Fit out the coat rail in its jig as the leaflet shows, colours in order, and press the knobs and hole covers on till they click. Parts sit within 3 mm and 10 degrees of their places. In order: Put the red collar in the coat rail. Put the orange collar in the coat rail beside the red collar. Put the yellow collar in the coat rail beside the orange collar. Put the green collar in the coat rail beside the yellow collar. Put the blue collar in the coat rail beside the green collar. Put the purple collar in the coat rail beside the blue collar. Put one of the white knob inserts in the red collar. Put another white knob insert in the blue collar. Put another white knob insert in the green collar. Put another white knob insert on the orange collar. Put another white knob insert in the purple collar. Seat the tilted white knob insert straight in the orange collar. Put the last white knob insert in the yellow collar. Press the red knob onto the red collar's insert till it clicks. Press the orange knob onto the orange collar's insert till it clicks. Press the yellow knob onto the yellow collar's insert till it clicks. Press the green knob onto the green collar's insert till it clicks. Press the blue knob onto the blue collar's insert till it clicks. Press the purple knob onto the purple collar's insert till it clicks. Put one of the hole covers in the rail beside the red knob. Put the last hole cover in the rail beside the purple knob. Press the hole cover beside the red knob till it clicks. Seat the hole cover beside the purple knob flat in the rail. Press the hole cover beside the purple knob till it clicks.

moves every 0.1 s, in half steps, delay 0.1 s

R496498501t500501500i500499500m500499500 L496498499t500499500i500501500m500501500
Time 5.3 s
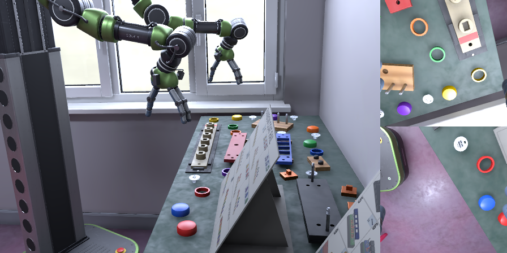C516 R474575544500600500581500441126t500425646i512574647m488574647e408493554 L534576683500600500419500559126t500575645i512426647m488426647e463504666

R486510490497498496500t500509500i500491500m500491500 L488510488502512500500t500491500i500509500m500509500
R470532472493496493500t500512500i500488500m500488500 L473530469506530497500t500488500i500512500m500512500
R445558451488492488500t500511500i500489500m500489500 L450554445512558496500t500489500i500511500m500511500
R420580435484488484500t500510499i500490499m500490499 L424574424518582497500t500489500i500511500m500511500
R398588424481488482500t500511500i500489500m500489500 L404580409522600499500t500489500i500511500m500511500
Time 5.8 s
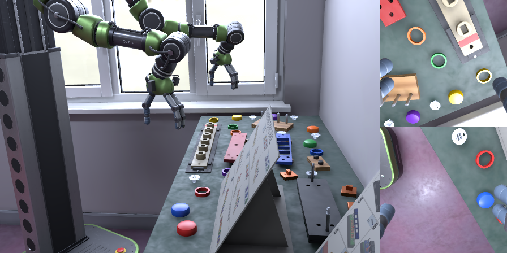C516 R470581539504600496582495443107t500437646i512561647m488561647e404497554 L530581679501600503431499573108t500563646i512438647m488438647e458508663

R384586422483490480500t500511500i500489500m500489500 L393576402523610503500t500489500i500511500m500511500
R372576421487502480500t500512500i500488500m500488500 L386566397521614507500t500489500i500511500m500511500
R362566425495518479500t500511500i500489500m500489500 L386556393516612510500t500489500i500511500m500511500
R353552430505542475500t500511500i500489500m500489500 L385550389510608515500t500489500i500511500m500511500
R347538433516564471500t500503500i500497500m500497500 L387544385507602517500t500499500i500501500m500501500
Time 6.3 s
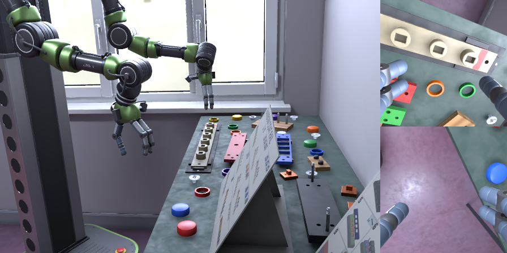C516 R447597524517598488580479444074t500454646i512545647m488545647e379514556 L510595659504599515498486599076t500547646i512454647m488454647e430521656

R344524438524584472500t500513498i500490499m500490499 L385540385503600520500t500491499i500507499m500507499
R342514440527596480500t500502500i500498500m500498500 L381538388499598520500t500496500i500504500m500504500
R342510442527602492500t500513498i500490499m500490499 L374534395495598519500t500491499i500507499m500507499
R343512446525602507500t500498500i500500501m500500501 L369530402491602520500t500480496i500516498m500516498
R344516456523598519500t500498500i500501500m500501500 L366520408486606516500t500501500i500501500m500501500
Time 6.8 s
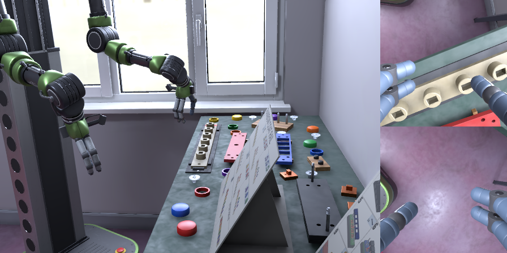C516 R417601511524597491532483407054t500465645i512536646m488536646e353522560 L487603636502599514563488577058t500538645i512462646m488462646e408524660

R348518465524592529500t500495501i500503500m500503500 L367510416482608513500t500505501
R365518477523578531500 L381504430479596509500
R391516487520562527500 L404502447479578505500
R426512494513542520500 L435502467484552502500
R459506498 L465502481488528502500
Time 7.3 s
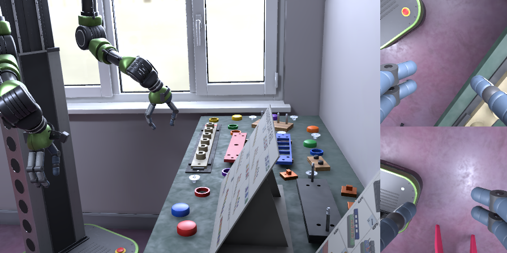C516 R389605505504600498479499402060t500461645i512538646m488538646e346523562 L464605622501600504597498523059t500539646i512463646m488463646e393522675

L485500492
hold
R498500502
hold
hold
hold
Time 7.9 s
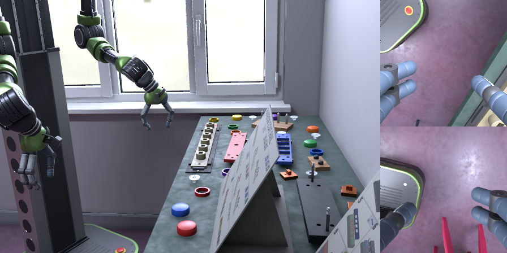C516 R386606505500600500472500404060t500461646i512538646m488538646e346523562 L461606620500600500599500515060t500539646i512463646m488463646e391521679

hold
R498498500
hold
hold
R498498502
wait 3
B501500501
B507502508
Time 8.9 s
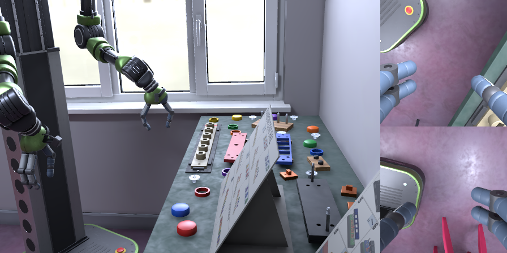C516 R386606505500600500472500404060t500461646i512538646m488538646e346523562 L461606620500600500599500515060t500539646i512463646m488463646e391521679

B517506520
B529510534
B539514546
B547518555
B552521562
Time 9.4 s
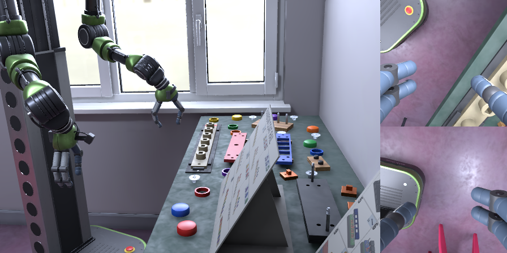C516 R412605505501600500483500401060t500461646i512538646m488538646e363523558 L474605628501600500596500526060t500539646i512463646m488463646e397521679

B555522566
B556522567
B554521565
B550519560
B543516552
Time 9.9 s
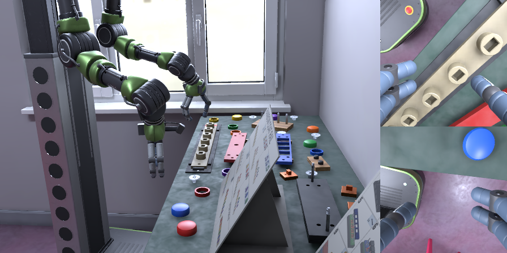C516 R472606516500600500507500400060t500461646i512538646m488538646e409523555 L502606650500600500588500548060t500539646i512463646m488463646e414521681

L496498501 B534513542
B524509529
B513504515
hold
hold
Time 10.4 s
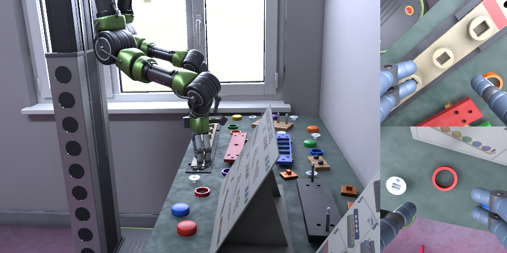C516 R498606526500600500518500402060t500461646i512538646m488538646e435523559 L513606663500600499581500558060t500539646i512463646m488463646e423521684

hold
hold
hold
hold
hold
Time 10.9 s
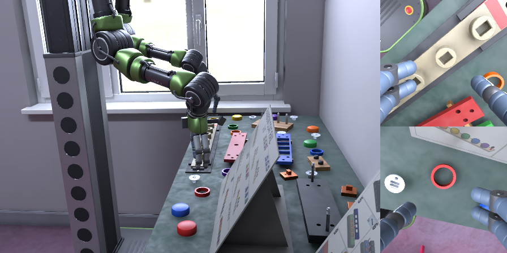C516 R497606525500600500518500402060t500461646i512538646m488538646e435523559 L513605662500600500582500558060t500539646i512463646m488463646e423521684

hold
hold
R497520501
R501544503
R503574503 L502500501
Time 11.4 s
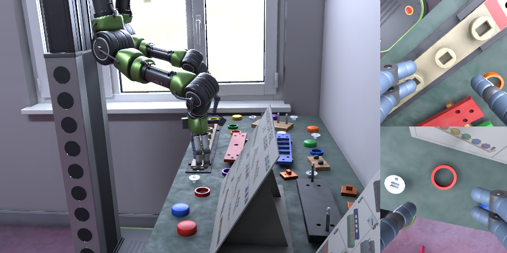C516 R497607526500600500518500402060t500461646i512538646m488538646e435523559 L512605662500600500582500558060t500539646i512463646m488463646e423521684

R503590503
R501586503
R497568501
R496540501
R496520501
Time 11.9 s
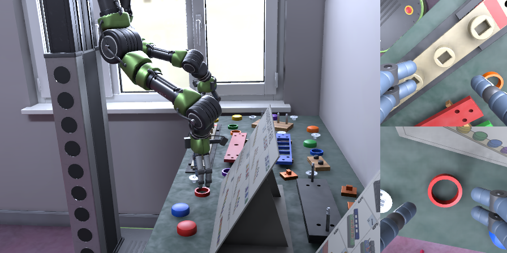C516 R498623526500600500518500402060t500461646i512538646m488538646e442522554 L513606662500600500582500558060t500539646i512463646m488463646e423521684

hold
hold
hold
hold
R504510501
R506520502
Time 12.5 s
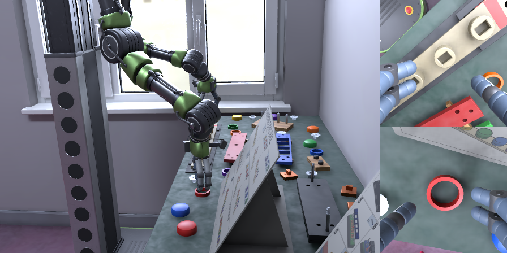C516 R497624526500600500518500402060t500461646i512538646m488538646e443521553 L513606662500600500582500558060t500539646i512463646m488463646e423521684

R506528502
R504530501
R499526502
R499520502
hold
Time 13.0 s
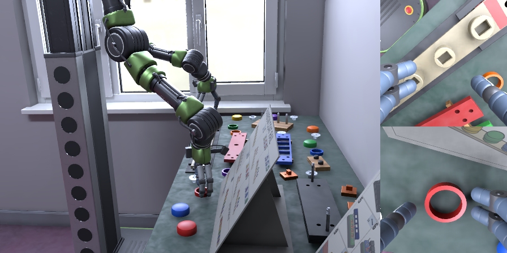C516 R498630526500600500518500402060t500461646i512538646m488538646e447520550 L513606662500600500582500558060t500539646i512463646m488463646e423521684

hold
hold
hold
Rt500504500i500496500m500496500 L497488501
Rt500505500i500495500m500495500 L497478501
Rt500505500 L497464501
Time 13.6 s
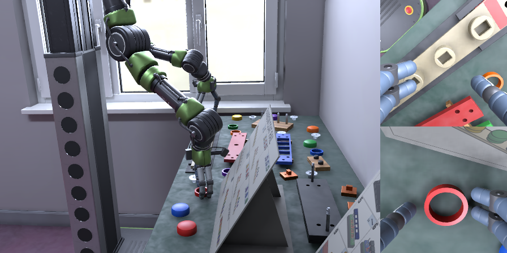C516 R498631526500600500518500402059t500461646i512538646m488538646e449520549 L513605662500600500582500558060t500539646i512463646m488463646e423521684

Rt500505500i500495500m500495500 L498454499
Rt500505500i500495500m500495500 L497448501
R498494499t500505500i500495500m500495500 L498448499
R497468501500498500500t500505500i500495500m500495500 L497456501
R499436502499496497500t500505500i500495500m500495500 L499466502
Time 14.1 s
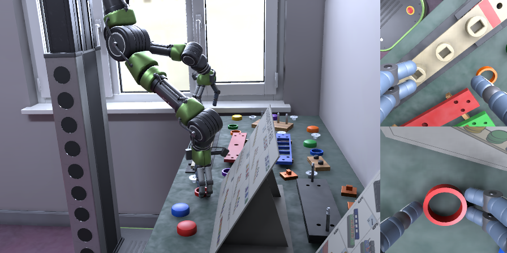C516 R499631526500600500518500402044t500469646i512530647m488530647e449520549 L513597662500600500582500558060t500539646i512463646m488463646e421520685

R497396509496494492500t500501500i500495500m500500501 L499478502
R498366518494490487500t500504499i500498500m500498500
R496350537489488482500t500509497i500494498m500493498
R498348556489486477500t500515495i500490497m500489496
R502364583492486480500i500489497m500488497
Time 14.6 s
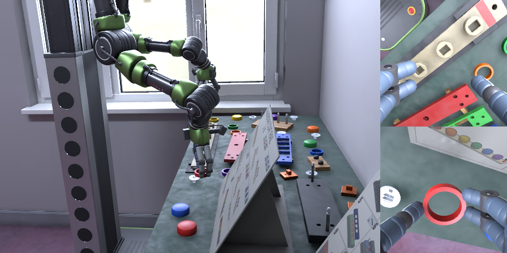C516 R499612528506600497522496403040t500471645i512528647m488529647e435523560 L513593662500600500582500558060t500539646i512463646m488463646e420520685

R506386608499486485500t500514496i500489497
R509420630504486493500i500488497
R512450647506486500500
R513474658508486509500m500488497
R515488663509486516500 L498500499
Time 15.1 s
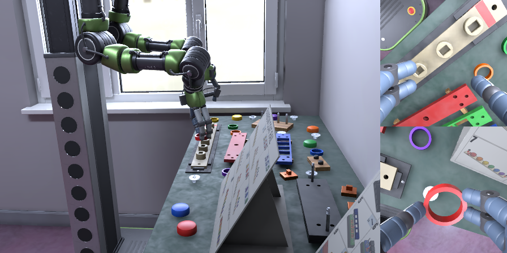C516 R501591548515599495531491405038t500473645i512528646m488528646e420524569 L513593662500600500582500558060t500539646i512463646m488463646e420520685

R515496665508486522500
R516498666505486523500
R516500668503486518500
R514500667503488511500
R514500667502488507500
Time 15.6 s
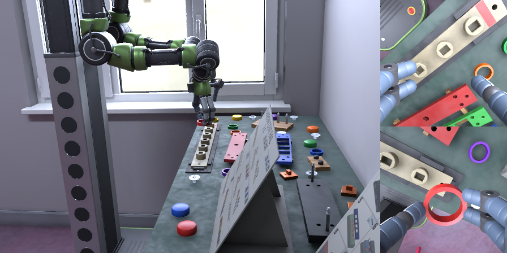C516 R504590580503600499540498408038t500473645i512528646m488528646e424524566 L513593662500600500582500558060t500539646i512463646m488463646e420520685

R512500666503488503500
R513502664504486501500
R511506656502488501500
R510512630502490501500
R505518599503492499500
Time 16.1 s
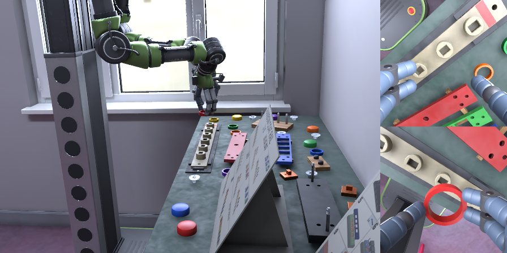C516 R507590611500600499548499412038t500473645i512528646m488528646e435523569 L513593662500600500582500558060t500539646i512463646m488463646e420520685

R503514560
hold
R498502512
hold
hold
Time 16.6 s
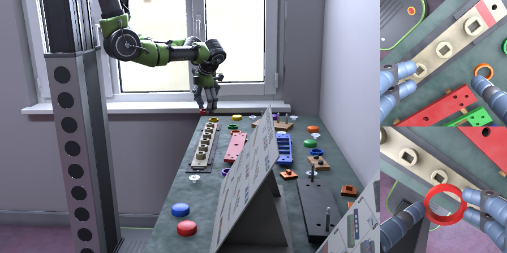C516 R508593624500600500551499414038t500473645i512528646m488528646e440523572 L513593662500600500582500558060t500539646i512463646m488463646e420520685

hold
hold
B500506500
B500517500
B501529500
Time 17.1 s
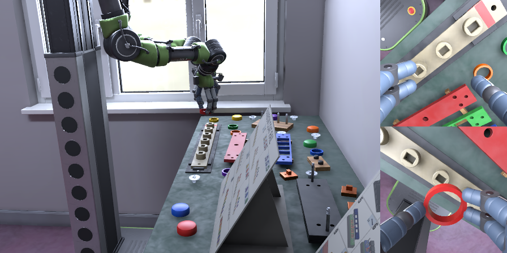C516 R508593625501600500551500414038t500473645i512528646m488528646e440523573 L513593663500600500582500558060t500539646i512463646m488463646e420520686

B501539500
B500549500
B500556500
B501559500
B501560500
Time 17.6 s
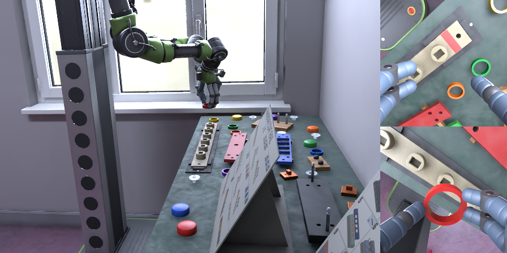C516 R513593650501600500551500414038t500473645i512528646m488528646e444523594 L517593687500600500582500558060t500539646i512463646m488463646e424520707

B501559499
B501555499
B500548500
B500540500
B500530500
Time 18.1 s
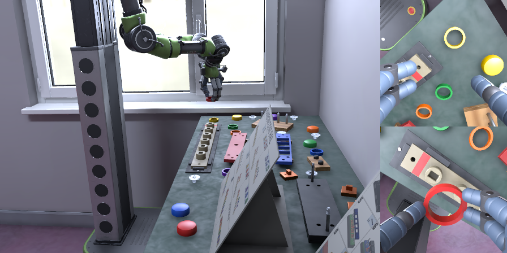C516 R518593678500600500551500414038t500473645i512528646m488528646e449523624 L523593716500600499582500558060t500539646i512463646m488463646e430520736

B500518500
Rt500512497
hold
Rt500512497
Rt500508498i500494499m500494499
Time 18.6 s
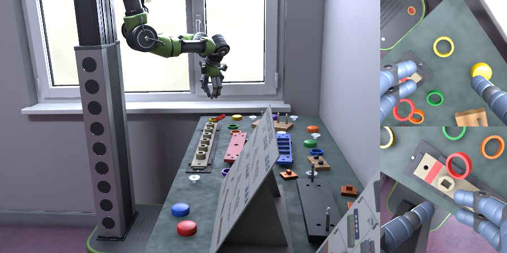C516 R519593684501600500551500414018t500483642i512518644m488518644e450523632 L524593721500600500582500558060t500539646i512463646m488463646e431520745

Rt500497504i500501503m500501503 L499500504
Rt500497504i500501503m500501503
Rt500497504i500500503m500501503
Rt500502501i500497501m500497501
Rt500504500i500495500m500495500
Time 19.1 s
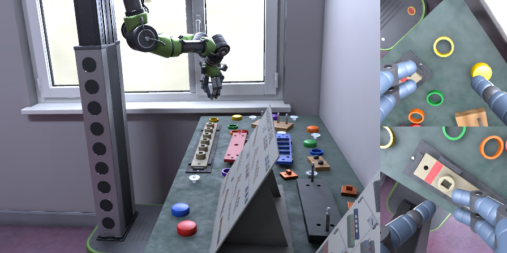C516 R519593684500600500551500414017t500483645i512517647m488518647e451523632 L524593722500600500582500558060t500539646i512463646m488463646e431520745

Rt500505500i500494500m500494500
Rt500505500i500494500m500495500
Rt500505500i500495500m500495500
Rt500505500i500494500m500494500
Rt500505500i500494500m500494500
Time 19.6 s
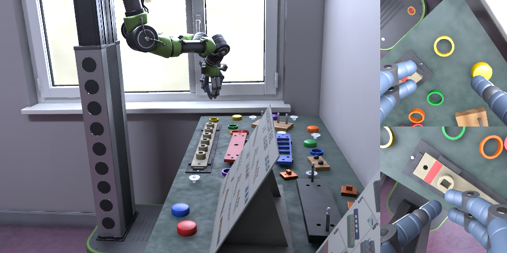C516 R519593684501600500551500414003t500490645i512509647m488511647e451523632 L524593721500600500582500558060t500539646i512463646m488463646e431520745

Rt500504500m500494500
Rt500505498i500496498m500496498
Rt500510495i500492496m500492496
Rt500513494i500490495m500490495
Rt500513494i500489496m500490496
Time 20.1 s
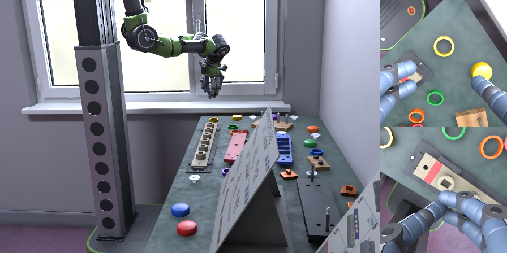C516 R519593684501600500551500414000t500496644i512504646m488504646e451523632 L524593722500600500582500558060t500539646i512463646m488463646e431520745

hold
R498508499e500510500 L498508499e500510500
R498524499t500508496i500493496m500493497e500526500 L498524499e500526500
R498544499t500507497i500494497m500494498e500542500 L498544499e500542500
R498556499e500552500 L498556499e500552500
R498560499t500508496i500493497m500494497e500556500 L498560499e500556500
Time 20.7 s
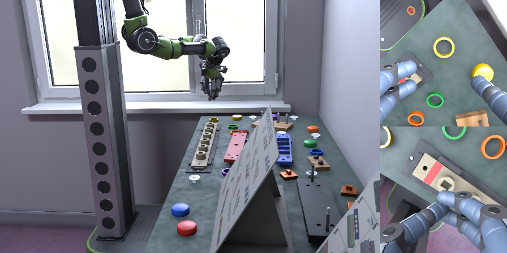C516 R519596684500600500551500414000t500497644i512503646m488503646e451525632 L524596722500600500582500558060t500539646i512463646m488463646e431523745

R498554499t500507497i500494497m500495497e500558500 L498554499e500556500
R498538499t500506497e498546499 L498538499e497546501
Rt500507496m500494497
Rt500508496i500493497m500493497
Rt500509496i500492497
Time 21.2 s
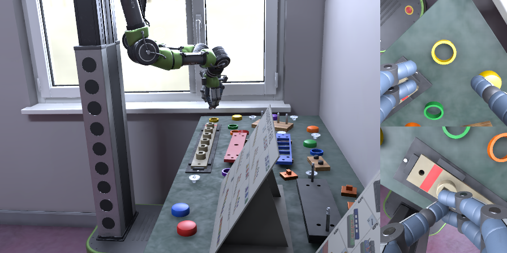C516 R519605684501600500551500414000t500497644i512503646m488503646e451535632 L524605722500600500582500558060t500539646i512463646m488463646e431533745

Rt500510495i500491496m500492496
Rt500509496i500492496m500493497
Rt500507497i500494497m500494498
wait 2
Rt500506498i500495498m500495498
Rt500505498m500496498
Ri500496498
Rt500503499i500497499m500497499
Rt500503498
hold
Rt500503499i500497499m500497499
R497496497501492498500t500501499i500499499m500499499
R499492489501470496500t500489502i500511501m500511501
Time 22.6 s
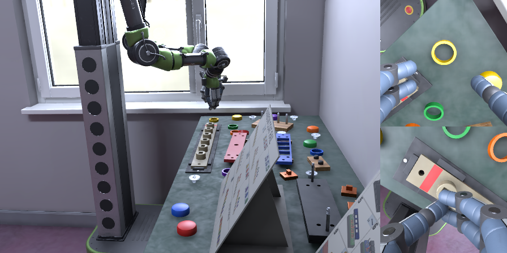C516 R519606684501600500551500414000t500496645i512503647m488504647e451536632 L524606722500600500582500558060t500539646i512463646m488463646e431533745

R499486478504444487500t500478502i500527501m500520501
R501486466510420470500t500467501i500532500m500533500
R500488456513404456500i500526499
R499492451509394446500t500483499
R499494447499388445500t500493499
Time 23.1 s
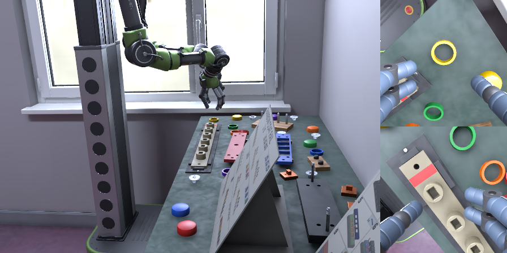C516 R520604679516598509582492443051t500465646i512534647m488533647e448536630 L524606722500600500582500558060t500539646i512463646m488463646e431533745

R501496448486386447500
R503496446474386451500
R503496446463386458500
R503496446454386466500
R505496447447386474500
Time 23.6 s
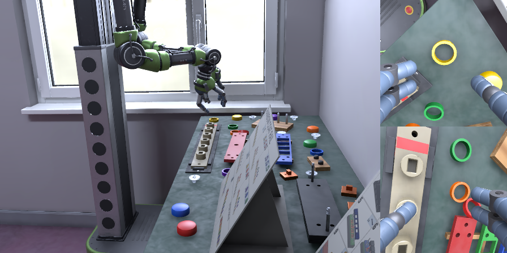C516 R521603668537591519590460517060t500461646i512538646m488538646e438537626 L524606722500600500582500558060t500539646i512463646m488463646e431533745

R505498447444386484500 L503494491498502499500
R508498446442386491500 L513486466492506499500
R509498446442386502500 L530480436482512496500
R511498449444386515500 L547482402473518498500
R512498451449386527500 L560488377468522496500
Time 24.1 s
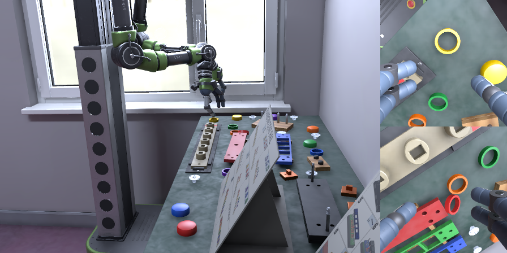C516 R522603658532594514544473586060t500461646i512538646m488538646e436537625 L526604716501600494584502555060t500539646i512463646m488463646e433534744

R512500451456386536500 L569492363465524497500
R511502449464384539500 L571496355463524498500
R509502446473382531500 L571498355462524500500
R508504446480378521500 L571506355461524502500
R506506445488378511500 L571518357461524502500
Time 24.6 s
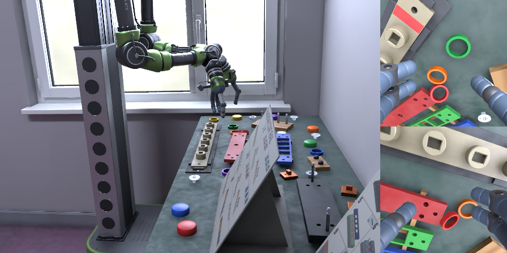C516 R525603648504600503470499595060t500461646i512538646m488538646e440537627 L540603688499596472591512539060t500539646i512463646m488463646e447536739

R504508449495386503500 L566538366461524502500
R502512461498406499500 L557570386463524503500
R502512473499432497500 L543590415467522504500
R500508487499460497500 L527592450473516504500
L514574477480510502500
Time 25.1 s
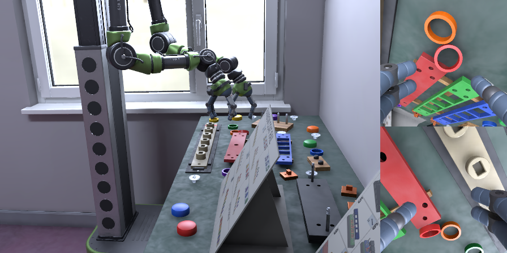C516 R525605639499600500418500557060t500461646i512538646m488538646e431537623 L551614664490586451596522519060t500539646i512463646m488463646e466536729

R498500499501492498500 L506546496
hold
hold
L497502501
hold
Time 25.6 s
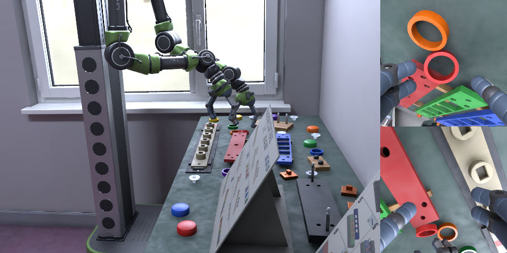C516 R525606639500600500415500552060t500461646i512538646m488538646e429536623 L553621663488583445596524515060t500539646i512463646m488463646e472535726

hold
L495514490
L494528481
L491534476
L492530479
L494522485
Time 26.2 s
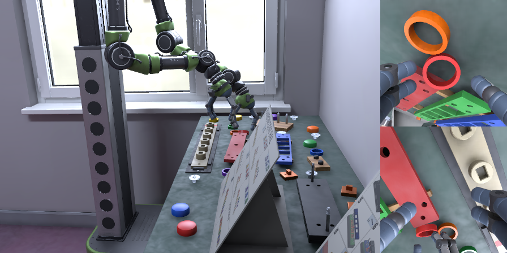C516 R526606639500600500415500552060t500461646i512538646m488538646e429536623 L552625660488583445596524515060t500539646i512463646m488463646e474534724

L495516490
hold
hold
hold
hold
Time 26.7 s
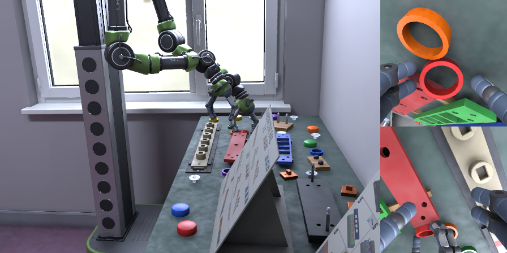C516 R526606639500600500415500552060t500461646i512538646m488538646e429536623 L551628658488583445596524515060t500539646i512463646m488463646e476534723

R509492499500498500500 Lt500496500i500504500m500504500
R520486496500494500500 Lt500495500i500505500m500505500
R538484494500490500500 Lt500495500
R551486492500488500500 Lt500495500i500505500m500505500
R560490490500488500500 Lt500494500i500505500m500505500
R563494489500486500500 L500494500502500501500i500505500m500505500
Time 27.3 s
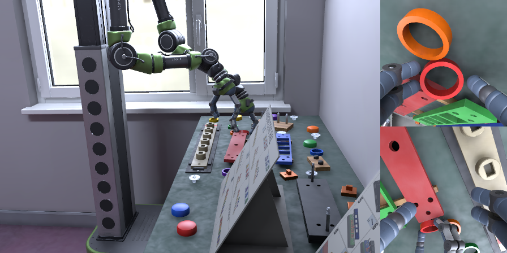C516 R530604638500600500413500549060t500461646i512538646m488538646e432537624 L551628658488583445596524515050t500534646i512467647m488467647e476534723

R564496490501486498500 L498470499506498500500t500494500i500505500m500505500
R564498490501486498500 L496440499511492499500t500494500i500505500m500505500
R563502489501486498500 L491402501520484498500t500494500i500505500m500505500
R558504490500488500500 L483378507527476496500t500494500i500505500m500505500
R547508490498490499500 L457388528534472494500t500494500i500505500m500505500
